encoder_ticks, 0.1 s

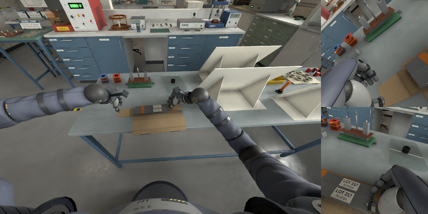R joints 36 26 -37 105 41 -70 48, 566 -49 36, -5 49 -87, 99 11 0, 7, tips 15 31 124, 15 63 125, 7 43 74, -10 40 66, -21 39 60. L joints 86 58 -97 117 -132 69 -105, 536 238 54, 0 0 -100, -99 -11 0, 34, tips 15 -22 125, 21 -71 126, 4 -71 126, -13 -72 122, -27 -74 110. Torso joints 670. Base. Head 0 49. Camera 128 0 519, 66 0 -75, 0 -100 0
2460,2347,1628,3240,2518,1255,2596,7,15,31,124,15,63,125,7,43,74,-10,40,66,-21,39,60,3028,2713,946,3384,542,2836,855,34,15,-22,125,21,-71,126,4,-71,126,-13,-72,122,-27,-74,110,670,0,0,2048,2048,2602

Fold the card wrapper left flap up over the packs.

2459,2345,1626,3242,2515,1254,2599,7,15,31,124,15,63,125,6,43,74,-10,40,66,-21,39,60,3028,2713,946,3384,542,2836,855,34,15,-22,125,21,-71,126,4,-71,125,-13,-72,122,-27,-74,110,670,0,0,2048,2048,2602
